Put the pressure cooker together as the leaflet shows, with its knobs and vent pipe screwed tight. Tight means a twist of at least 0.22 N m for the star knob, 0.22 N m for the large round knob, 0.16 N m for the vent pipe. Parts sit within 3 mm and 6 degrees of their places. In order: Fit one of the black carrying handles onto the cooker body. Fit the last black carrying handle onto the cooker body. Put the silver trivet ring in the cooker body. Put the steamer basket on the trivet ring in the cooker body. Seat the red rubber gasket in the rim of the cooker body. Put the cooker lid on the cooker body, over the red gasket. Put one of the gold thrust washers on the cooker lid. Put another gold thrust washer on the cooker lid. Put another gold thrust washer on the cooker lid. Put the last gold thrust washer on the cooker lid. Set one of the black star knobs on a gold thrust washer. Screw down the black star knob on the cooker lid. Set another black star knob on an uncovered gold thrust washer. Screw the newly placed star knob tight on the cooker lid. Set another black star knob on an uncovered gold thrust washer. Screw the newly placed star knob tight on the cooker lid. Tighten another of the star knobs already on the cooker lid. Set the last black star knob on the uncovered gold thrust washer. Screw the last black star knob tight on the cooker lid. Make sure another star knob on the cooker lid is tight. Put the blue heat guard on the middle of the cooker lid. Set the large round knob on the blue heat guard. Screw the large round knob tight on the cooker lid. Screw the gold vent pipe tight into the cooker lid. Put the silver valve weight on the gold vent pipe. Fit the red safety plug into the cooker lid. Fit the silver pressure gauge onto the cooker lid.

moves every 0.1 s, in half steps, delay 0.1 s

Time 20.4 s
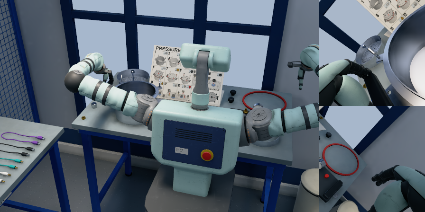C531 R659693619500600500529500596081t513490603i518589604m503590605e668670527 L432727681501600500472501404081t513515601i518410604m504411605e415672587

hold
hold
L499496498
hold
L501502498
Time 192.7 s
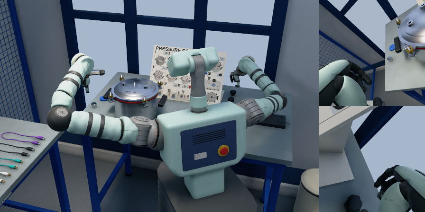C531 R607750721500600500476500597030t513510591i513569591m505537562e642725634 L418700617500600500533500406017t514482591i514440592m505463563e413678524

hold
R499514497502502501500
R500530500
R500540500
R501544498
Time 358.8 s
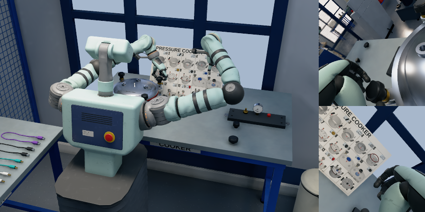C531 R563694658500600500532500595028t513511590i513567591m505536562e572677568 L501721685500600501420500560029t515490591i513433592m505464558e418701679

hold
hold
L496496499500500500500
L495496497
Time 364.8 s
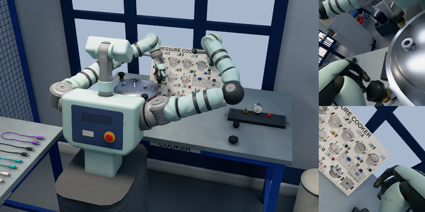C531 R563694657500600500532500595028t513511590i513567591m505536562e572677568 L501721685500600500447499585028t513489591i513433591m506463562e430697673

L494498495499454498500
L493498498499446498500
L496496499499448498500
L498496499499468498500
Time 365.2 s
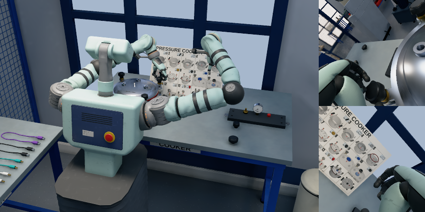C531 R563693658500600500532500595028t513511590i513567591m505536562e572677568 L500721685500600501423500564028t513489591i513433591m506463563e421700678

hold
L499498498500498500500
Lt500497500i500503500
Lt500495500i500505500
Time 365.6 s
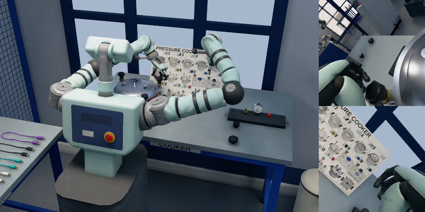C531 R563694657499600500532500595028t513511590i513567591m505536562e572677568 L501721685500600500417500556028t513489591i513433591m506463563e417701679

L495496497i501505500
Lt500499500i500505500
Lt500502500i501505500
Li500505500
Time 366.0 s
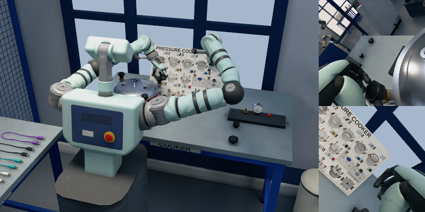C531 R563693658500600500532500595028t513511590i513567591m505536562e572677568 L500721685500600500417500556022t513486591i514439591m506463563e417701679

Lt501497499i501504499
Lt501486497i502511495m500500498
Lt502478493i504518490m500500497
Lt502477492i504520489
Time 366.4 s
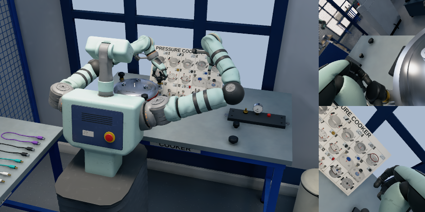C531 R563694657500600500532500595028t513511590i513567591m505536562e572677568 L501721685500600500417500556020t513485591i514442591m506463561e417701679

Lt502476491i503523487m500500497
hold
Lt503476490m500500497
hold
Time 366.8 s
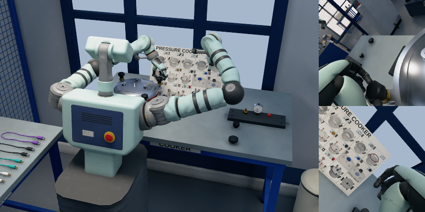C531 R563693657500600500532500595028t513511590i513567591m505536562e572677568 L501721685500600500417500556019t513484591i515441592m506463558e417701679

hold
L497498497500508500500m500500498
L497498497500516500500
L497498497499520498500
L497498497499520498500m500500498
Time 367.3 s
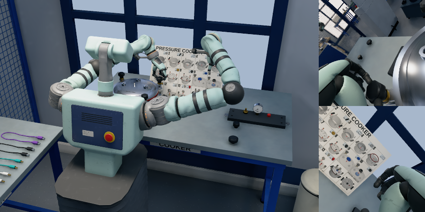C531 R563694658500600500532500595028t513511590i513567591m505536562e572677568 L501721685500600500420500560019t514483591i515441592m506463555e419701679

L496498495500520500500
L496498495500520500500
L496498495500522500500
L494498495500522500500
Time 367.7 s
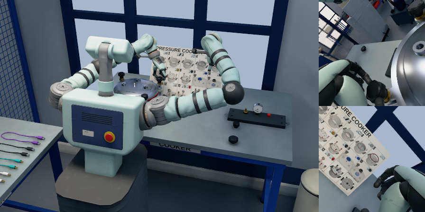C531 R563694658500600500532500595028t513511590i513567591m505536562e572677568 L501721685500600500430500571019t517483591i515441592m506463553e422700677

L494498495499520498500
L496498495499520498500
L494498495500522500500
L494498493500520500500
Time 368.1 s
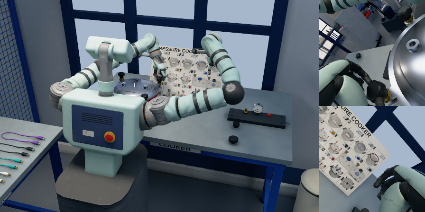C531 R563694658500600500532500595028t513511590i513567591m505536562e572677568 L501721685500600500441500580019t517483591i514441592m506463553e427698675

L494498495502512499500
hold
L494498495499504498500t497477489i505524485m500499499
hold
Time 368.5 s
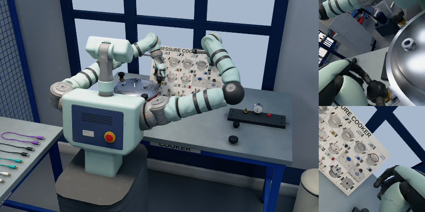C531 R563694657500600500532500595028t513511590i513567591m505536562e572677568 L501721685500600501448500585019t518483592i514441592m506463553e429697673

hold
hold
L495498497500500500500
hold
hold
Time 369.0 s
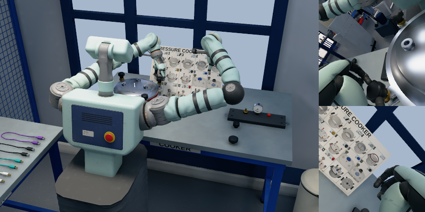C531 R563694657500600500532500595028t513511590i513567591m505536562e572677568 L501721685500600500448500585019t517483591i514441592m506462552e429697673

hold
L495498497500500500500
Lt496477489
hold
hold
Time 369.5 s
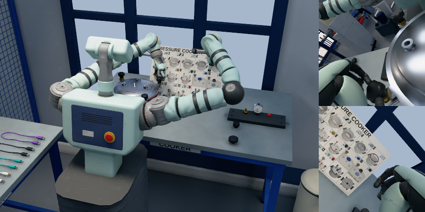C531 R563694657500600500532500595028t513511590i513567591m505536562e572677568 L501721685500600500447500585019t516483592i514441592m506462552e429697673

Lt498483494i504518491
Lt499495498i501506498
Lt500501500i499500500
L495498497t500502500i499499500
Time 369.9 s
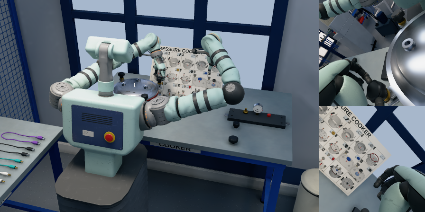C531 R563694657500600500532500595028t513511590i513567591m505536562e572677568 L501721685500600500447500585019t516483592i514440592m506462552e429697673

Lt500503500i500498500
Li500498500
Lt499505499i499493499m500501502
Lt497504499m500501506
Lt497502499i499496499m500502506
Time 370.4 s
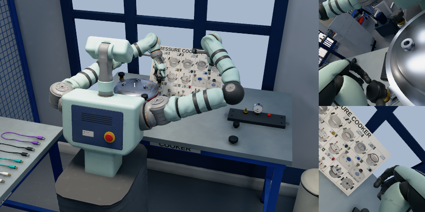C531 R563694657500600500532500595028t513511590i513567591m505536562e572677568 L501721685500600500448500585024t516486592i514437593m506462552e429697673

Li500500499m500501506
Li500501500m500500504
Lm500499503
hold
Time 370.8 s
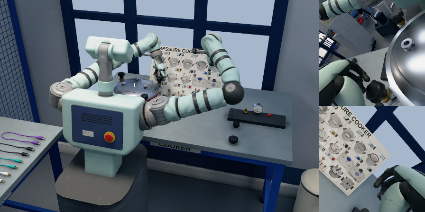C531 R563693657500600500532500595028t513511590i513567591m505536562e572677568 L501721685500600500448500585028t513489590i513433591m506464560e429697673

hold
L497498497500466500500
L497498497500428500500t500499500
L494498500499414498500
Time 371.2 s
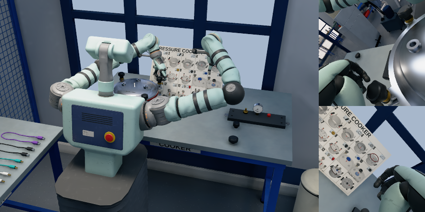C531 R563694657499600500532500595028t513511590i513567591m505536562e572677568 L501721684499600500433499574028t513489590i513433592m506463562e426698675

L494498500499420498500
L495498497499450498500
hold
L499498498499498498500
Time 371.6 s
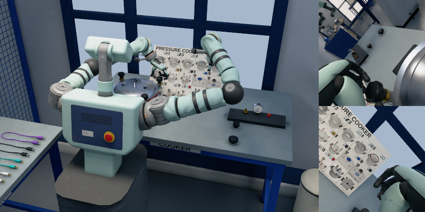C531 R562693657500600500532500595028t513511590i513567591m505536562e572677568 L500721685500600500407500536028t513488591i513433592m506463562e413701681

Lt500497500i500503500
Lt501495500i501505500
Li501505500
Lt500502500i501505500
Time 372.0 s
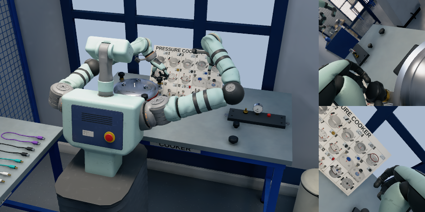C531 R563694658500600500532500595028t513511590i513567591m505536562e572677568 L501721685500600500407500536023t514485591i514436592m506463562e412702681

Li500505500
Li500505500
Lt500492499i501508497m500500499
Lt501482495i503515492m500500497
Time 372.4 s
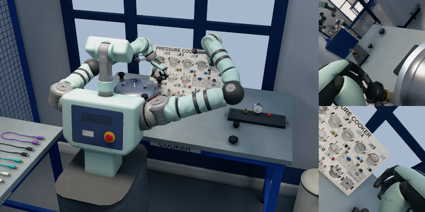C531 R563694657500600500532500595028t513511590i513567591m505536562e572677568 L501721684500600500407500536023t513487591i514441592m506463562e412701681

Lt502476492i504520488
Lm500500497
Lt502476490i504523487m500500497
Lt502476490
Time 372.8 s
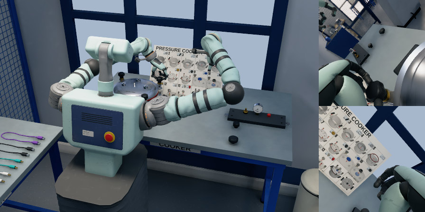C531 R563694658500600500532500595028t513511590i513567591m505536562e572677568 L501721685500600500407500536019t514484591i515441592m506463558e412701681

Lm500500497
hold
hold
L497498497500508500500m500500498
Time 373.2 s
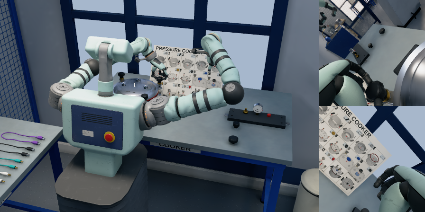C531 R563694657500600500532500595028t513511590i513567591m505536562e572677568 L500721685500600500407500536019t514483591i515441592m506463555e412701681

L497498497500516500500
L497498497500518500500
L496498495499518498500
L496498495501518498500
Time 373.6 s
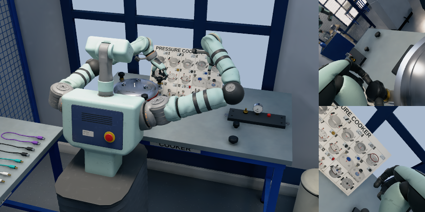C531 R563694658500600500532500595028t513511590i513567591m505536562e572677568 L501721685500600500411500545019t516483592i514441592m506463553e414701680

L496498495502520499500
L496498495500520500500
L496498495500520500500
L496498495500520500500
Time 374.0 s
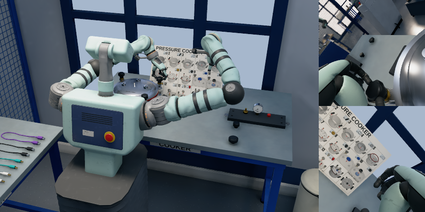C531 R563694658500600500532500595028t513511590i513567591m505536562e572677568 L501721685500600500417500556019t517483592i514441592m506463553e417701680

L496498495499520498500
L496498495499518498500
L496498493502518499500
L496498493502520499500t497477489i505524485m500499499
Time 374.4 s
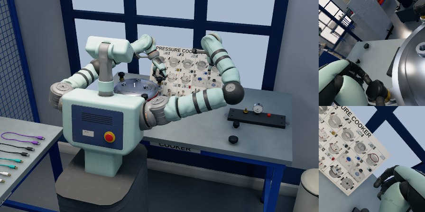C531 R563694658500600500532500595028t513511590i513567591m505536562e572677568 L501721685500600500425500566019t518483591i514441592m506463553e420701678

L496498495500520500500
L496498495500520500500
L496498495499520498500
L496498495499520498500
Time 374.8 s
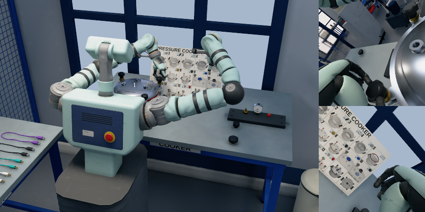C531 R563694657500600500532500595028t513511590i513567591m505536562e572677568 L501721685500600500435500576019t518483592i514441592m506462552e424699676

L496498495500520500500
L496498495500520500500
L494498493500518500500
L494498493501512498500t495477489
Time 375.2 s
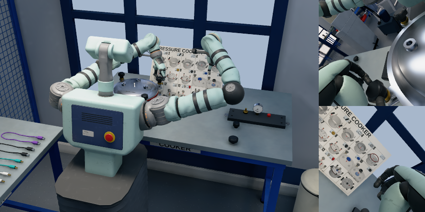C531 R563694657500600500532500595028t513511590i513567591m505536562e572677568 L501721685500600500445500584019t518483592i514441592m506462552e428698674

hold
L494498495500504500500
hold
hold
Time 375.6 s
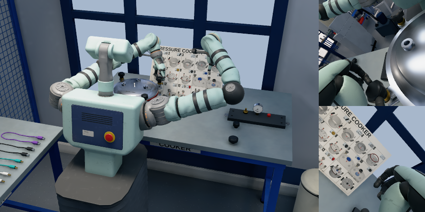C531 R563694657500600500532500595028t513511590i513567591m505536562e572677568 L501721685500600500448500585019t517483592i514441592m506462552e429697673

hold
L495498497500500500500
hold
hold
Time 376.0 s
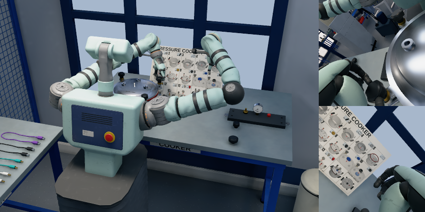C531 R563694657500600500532500595028t513511590i513567591m505536562e572677568 L501721685500600500447500585019t516483592i514441592m506462552e429697673

hold
Lt498480491i504521488
Lt498491497i502510496
Lt500501500i499500500
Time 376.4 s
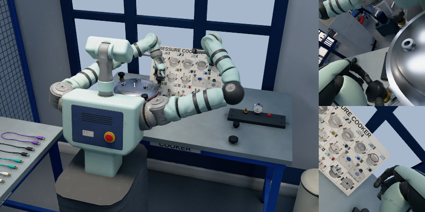C531 R563694657500600500532500595028t513511590i513567591m505536562e572677568 L501721685500600500447500585019t516483592i515441592m506462552e429697673

Li499499500
Lt499502500i499498500
Lt500503500i500498500
Lt499505500i500496500
Lt498506499i500494499m500501504
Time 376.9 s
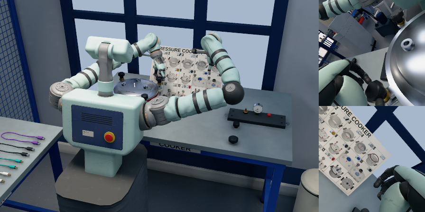C531 R563694657500600500532500595028t513511590i513567591m505536562e572677568 L500721685500600500448500585023t516485592i513438593m506462552e429697673

Lt497502499m500501505
Lt498500499i499498499m500500505
Lm500500505
Lm500500505
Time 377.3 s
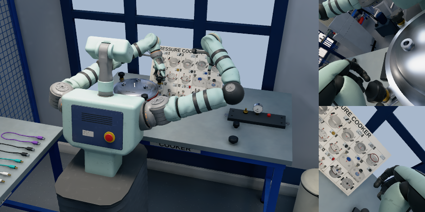C531 R563694657500600500532500595028t513511590i513567591m505536562e572677568 L500721685500600500448500585029t513489591i513432592m506463557e429697673

hold
hold
L497496497499478498500
L497496497499454498500
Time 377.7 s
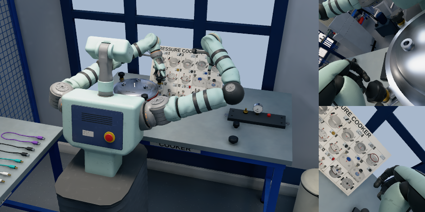C531 R563694657500600500532500595028t513511590i513567591m505536562e572677568 L500721685500600500448500585029t513489591i513432592m506463562e429697673

L494498500500444500500
L496498499500446500500
L498498499499468498500
L498498499499490498500
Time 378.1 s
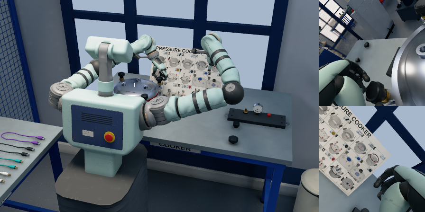C531 R562693658500600500532500595028t513511590i513567591m505536562e572677568 L500721685500600500420499560029t513489591i513432592m506463562e419701679

hold
Lt500497500i500503500
Lt501495500i501505500
Li501505500
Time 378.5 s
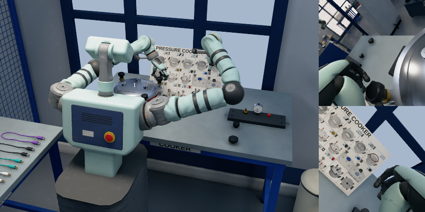C531 R563694657499600500532500595028t513511590i513567591m505536562e572677568 L501721685500600500417500556028t513488591i513433592m506463562e417702679

Lt501496500i501505500
L497496497t499502500i500505500
Li500505500
Lt500497499i501504498
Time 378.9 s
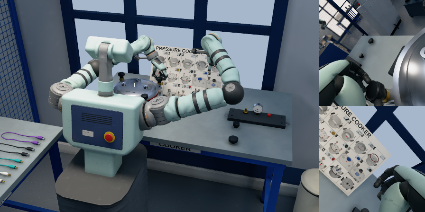C531 R563693657500600500532500595028t513511590i513567591m505536562e572677568 L500721685500600500417500556021t514485591i514439592m506463562e417702679

Lt501487497i502512495m500500498
Lt502483495i503515492m500500497
hold
Lt502482494i503518492m500500497
